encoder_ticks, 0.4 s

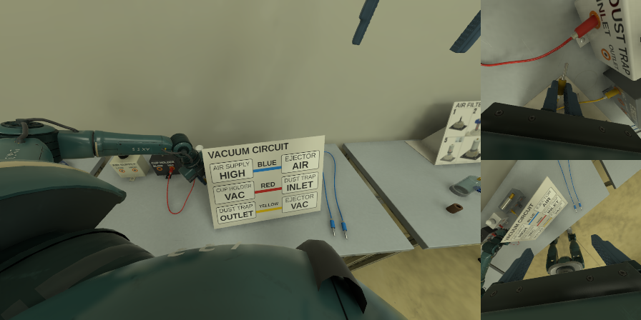R joints 147 8 -126 64 -31 100 -138, 451 -69 562, 0 0 -100, 0 -100 0, 110. L joints 63 71 -91 106 -104 53 106, 414 326 67, 15 -18 -97, 92 -32 20, 13. Torso joints 493. Base. Head 24 46. Camera 103 33 602, 64 28 -72, 40 -92 0
3723,2142,618,2775,1694,3184,478,110,2760,2858,1012,3249,870,2657,3260,13,493,0,0,2048,2319,2569

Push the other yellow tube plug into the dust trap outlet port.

3724,2142,618,2776,1694,3184,478,110,2777,2834,1006,3222,815,2672,2956,0,493,0,0,2048,2318,2568
